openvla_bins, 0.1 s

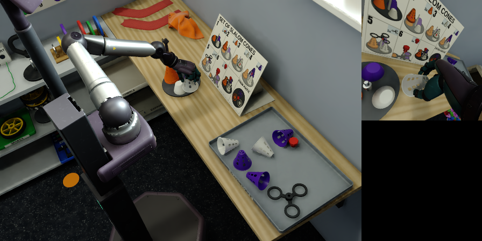R 41 -195 1871, 15 63 76, 99 -9 -13, 42, tips 15 15 125, 24 73 125, 6 72 126, -10 41 61, -22 40 55. Base. Camera 1434, -16 -63 -76

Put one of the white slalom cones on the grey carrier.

120 123 136 128 128 128 72 128 128 128 128 128 128 128 128 128 128 128 128 128 128 128 128 128 128
